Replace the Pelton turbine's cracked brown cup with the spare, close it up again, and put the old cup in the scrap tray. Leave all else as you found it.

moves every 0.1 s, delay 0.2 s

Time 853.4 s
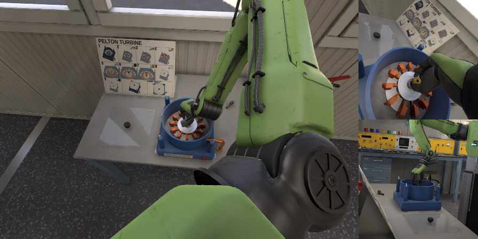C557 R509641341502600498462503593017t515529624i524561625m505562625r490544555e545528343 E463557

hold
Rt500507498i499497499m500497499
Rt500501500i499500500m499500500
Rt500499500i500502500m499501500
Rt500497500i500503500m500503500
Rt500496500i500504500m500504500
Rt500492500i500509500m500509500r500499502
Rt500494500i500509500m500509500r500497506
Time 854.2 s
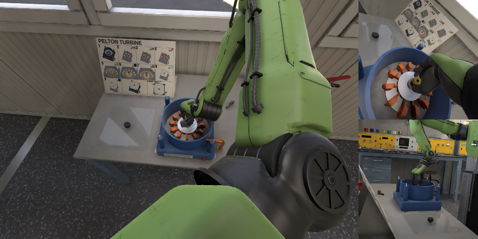C557 R509642340502600498462503593024t515526624i524565625m506565625r490544555e545528343 E463557

Rr500497506
Rm501503500r500498506
Rr500500505
R500499500499497499500r500500504
R500499500498492498500
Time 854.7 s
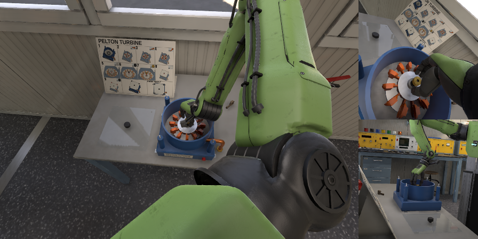C557 R509642340503600498462503593039t515520624i524574625m506574625r490540564e545528343 E463557

R500499501497489498500
R500499501496487499500
R500498500496486501500
R500499500497486502500
R501499500498485503500
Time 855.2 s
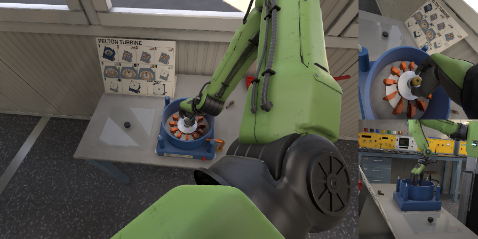C557 R509641340505600493445509583039t515520624i524574625m506574625r490540566e557528340 E463557

R501500500499485504500
R501500500501484504500
R501500499503484504500
R500500499504484504500
R499501499504483502500
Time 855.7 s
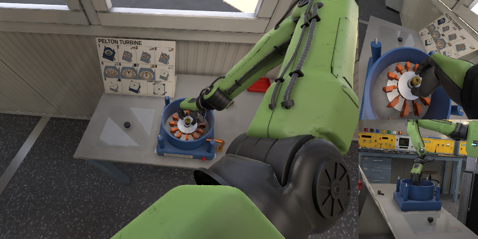C557 R509641340501600494423505564039t515520624i524574625m506574625r490540566e576534332 E463557

R499501499504483500500
R499502499504483499500
R499502500503483500500
R500502500501482500500
R500501500499482501500
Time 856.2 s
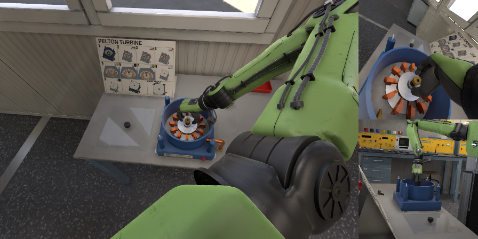C557 R509642340501600501407500537039t515520624i524574625m506574625r490540566e581537329 E463557

R500500500497482501500
R500499500497483501500
R500498500500483500500
R500498500502483499500
R500499499503482498500
